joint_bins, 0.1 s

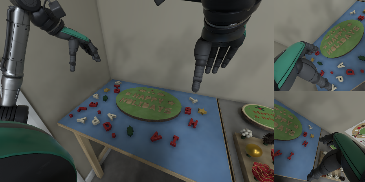R joints 119 14 -78 99 -101 100 -98, 426 67 380, 0 0 -100, 100 0 0, 96, tips 15 -12 123, 21 106 124, 4 106 125, -13 107 122, -28 104 102. L joints 27 67 33 111 74 -113 8, 372 465 369, 0 0 -100, -100 0 0, 96, tips 15 12 123, 21 -106 124, 4 -106 125, -13 -107 122, -28 -104 102. Torso joints 286. Base. Head 33 29. Camera 113 50 521, 69 48 -55, 55 -84 -5

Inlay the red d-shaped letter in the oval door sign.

128 128 128 128 128 128 128 255 128 128 128 128 128 128 128 128 128 128 128 128 128 128 128 128 128 128 128 128 128 128 255 128 128 128 127 128 128 128 131 128 128 128 128 128 128 128 128 128 128 128 128 128
